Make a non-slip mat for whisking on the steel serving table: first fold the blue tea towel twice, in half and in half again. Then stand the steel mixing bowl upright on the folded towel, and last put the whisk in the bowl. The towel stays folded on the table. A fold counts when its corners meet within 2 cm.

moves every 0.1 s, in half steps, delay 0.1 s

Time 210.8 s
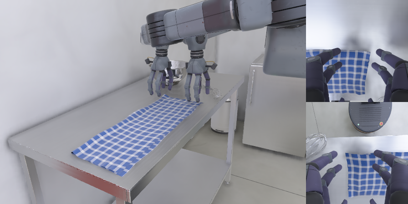C521 R552595530505600497447500415095t522439676i522553676m478552676r478448676e643506575 L508596557495600503553500585091t522559676i522449676m478449676r478551676e512513451

R513488517t500509500i500495500m500495500r500505500 L512486519t500491500i500505500m500504500r500496500
R506494509t500509500i500496500r500504500 L505494508500500500500t500491500
Rt500504500i500499500m500499500r500501500 Lt500498500i500506500m500506500r500494500
Rt500506499i500487498m500487498r500513498 Lt500489499i500520497m500520497r500480497
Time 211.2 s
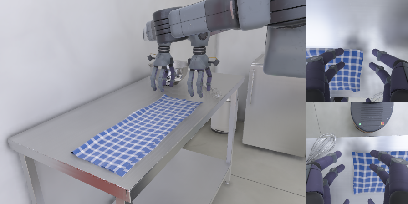C521 R554593533504600497447500415077t522449676i522546676m478546676r478453676e647505575 L510594560495600503553500585076t522549676i522454676m478454676r478546676e514512453

Rt500503500i500499500m500498500r500501500 Lt500497500i500504500m500504500r500496500
Rt500507499i500492499m500491499r500509499 Li500495500m500495501r500506501
Rt500501500i500505500m500505501r500495501
Lm500494500
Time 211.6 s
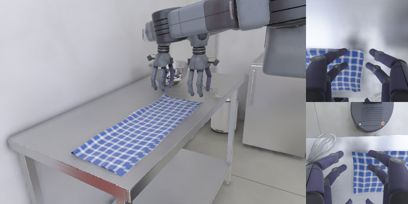C521 R554593533505600498447500415066t522455676i522540676m478540675r478459675e646505575 L510594560496600503553500585063t522544676i522462676m478462676r478539676e514512453

R496502495 L498504496r500502500
R484516476 L487514483
R471530459e449512504 L475528468
R470538456 L472536465
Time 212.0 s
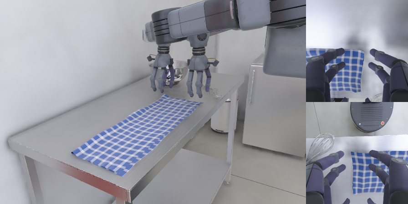C521 R553595531504600497447500415069t522455676i522544675m478544676r478456676e644506575 L509595559495600503553500585069t522544676i522456676m478456676r478545676e513513452

R476538467 L480538471
R488538481 L490538485
R499534495 L499534497
R503522499 L503520502
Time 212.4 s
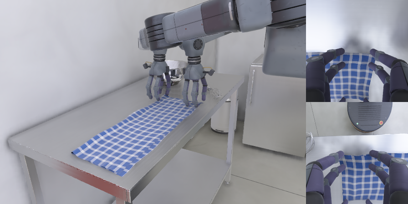C521 R547603524505600498447501415070t522455676i522544675m478544676r478456676e634510575 L504603553496600503553500585069t522544676i522456676m478456676r478545676e509516447

hold
hold
hold
R500500500
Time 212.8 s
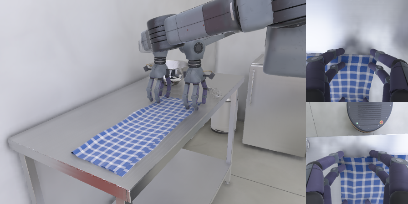C521 R548606524505600498447500415070t522455676i522544675m478544676r478456676e633511575 L505606553496600503553500585069t522544676i522456676m478456676r478544676e510517447

hold
hold
L500502500
R500504500 L500504500
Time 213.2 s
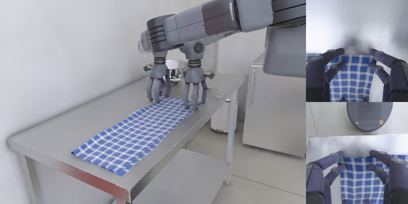C521 R548606524504600498447500415070t522455676i522544675m478544676r478455676e633510575 L505606553496600503553500585069t522544676i522456676m478456676r478544676e510517447

R500506500 L500506500
R500508500 L500508500r500501500
hold
L498508499
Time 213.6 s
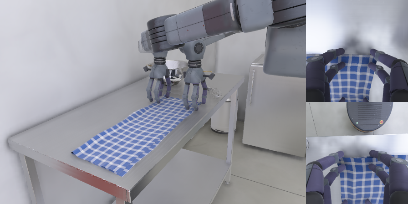C521 R548606524504600498447500415070t522455676i522544675m478544676r478455676e633511575 L505606553496600503553499585069t522544676i522456676m478456676r478544676e510517447

hold
Rm500501500
Lm500499501
Rr500501500
hold
Rt500505500i500495500m500495500r500505500 Lt500495499i500505500m500505500r500495500
Lt500495500
Rt500505500 Lt500495500i500505500
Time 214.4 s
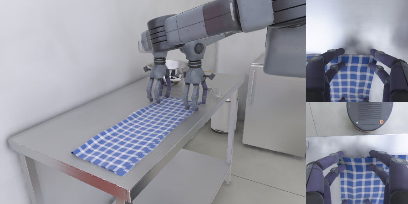C521 R548607524504600498447500415068t522456676i522543676m478544675r478456676e633511575 L505606553496600503553500585068t522543676i522457676m478456676r478544675e510518448

Rt500505500i500496500m500495500r500505500 Lt500495500i500505500m500505500r500496500
Rt500505500i500496500 Lt500495500i500505500r500496500
Rt500505500i500496500m500496500r500504500 Lt500495500i500505500m500505500r500496501
Rt500505500i500496500m500496501r500504501 Lt500495500i500505500m500504500r500496501
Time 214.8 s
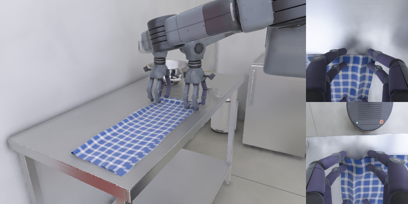C521 R547607524504600498447500415054t522464676i522537676m478539675r478461675e633511575 L505606553496600503553500585053t522536676i522464676m478461675r478539675e510518448

Rt500505500i500496500m500496501r500504501 Lt500495500i500505500m500504500r500496500
Rt500505500i500496500m500496500r500504500 L498508499t500495500i500505500m500504500r500496500
Rt500505500i500496500m500495500r500505500 Lt500495500i500505500m500504500r500496500
Rt500505500i500496500m500495500 Lt500495500i500505500m500504501r500496501
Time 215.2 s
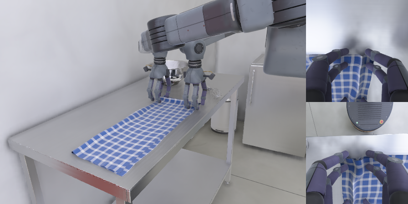C521 R547607524504600498447500415043t522470676i522532676m478535676r478464675e633511575 L505606553496600503553499585040t522529676i522470676m478465675r478536675e510518447

Rt500505500i500496500r500504500 Lt500495500i500505500m500504501r500496501
Rt500505500i500496500m500496500r500504500 Lt500495500i500505500m500504500r500496500
Rt500505500i500496500m500496500 Lt500495500i500505500m500505500r500496500
Rt500505500i500496501m500496501r500504501 Lt500495500i500505500m500505500r500496500
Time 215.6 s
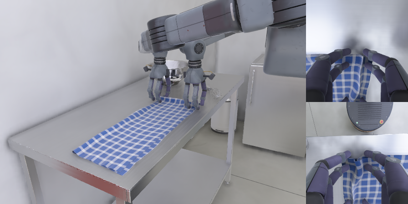C521 R547607524504600498447500415033t522476676i522528676m478531675r478468675e633511575 L505606553496600503553500585029t522523676i522475676m478468676r478532676e510518448

Rt500505500i500496501m500496501 Lt500495500i500505500r500496501
Rt500505500i500495500m500496501r500504501 Lt500496500i500505500m500504500r500496501
Rt500505500i500494499m500495500r500504500 Lt500496500i500505500m500504500r500496500
Rt500505500i500494500m500495500r500505500 Lt500496500i500505500m500504500r500496500
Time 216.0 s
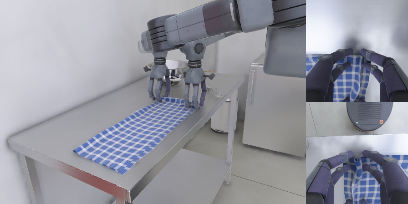C521 R547606524504600498447500415022t522482676i522523676m478527676r478472676e633511575 L505606553496600503553500585017t522517676i522481676m478473676r478528675e510518448

Rt500505500i500495500m500495500r500505500 Lt500496500i500505500m500504500r500496500
Rt500505500i500495500m500495500 Lt500496500i500505500m500504500r500497501
Rt500505500i500495500m500495500r500504500 Lt500496500i500505500m500504500r500497501
Rt500505500i500495500m500496500r500504500 Lt500496500i500505500m500504501r500497501
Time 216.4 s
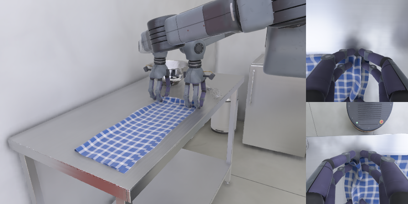C521 R547607524504600498447500415009t522489676i522517676m478522676r478477675e633511575 L505606553496600503553500585006t522512676i522487676m478477675r478523675e510518447

Rt500505500i500495500m500496500 Lt500496500i500505500m500504501r500497501
Rt500505500i500495500m500496501r500504501 Lt500496500i500505500m500504500r500496501
Rt500505500i500495500m500496501 Lt500495500i500505500m500505500r500496501
R500508500i500494500m500496501r500504501 Lt500495500i500506499m500505500r500496500
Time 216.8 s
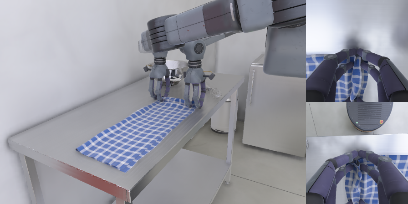C521 R547607524504600498447500415000t522495676i522512676m478517676r478480675e633511575 L505606553496600503553500585000t522508676i522491676m478482676r478519676e510518448

Ri500493499m500494500r500505500 Lt500494499i500507499m500505500r500496500
Ri500492499m500494500r500505500 L497510501m500505500r500496500
Ri500491498m500494500r500505500 Lm500505500
Rm500494500r500505500 L497512498m500505500r500496500
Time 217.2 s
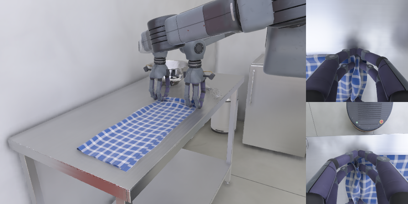C521 R547606524504600498447500415000t522495677i522510678m478512676r478485676e633511575 L505606553496600503553500585000t522507677i522491678m478487676r478515675e510518448

Rm500499500r500505500 Lt500489495i500516493m500510496r500491497
Rt500511495i500484493m500489495r500510496 Lt500479489i500530483m500523488r500477489
Rt500521489i500470484m500475487r500524488 L497512501t500470482i500543472m500536478r500463479
Rt500530482i500457472m500463477r500536478 Lt500468480i500546468m500538476r500462477
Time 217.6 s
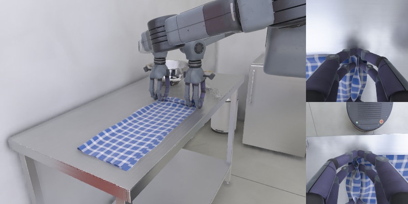C521 R547607524504600498447500415000t522495677i522509678m478509676r478488676e633511575 L505607553496600503553500585000t522506677i522493678m478490675r478512674e510518448

Rt500532479i500454468m500460473r500539475
Rm500460474 Lr500463478
Rt500531480r500539476
R502506501 L497508501
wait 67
R501486498 L497486498
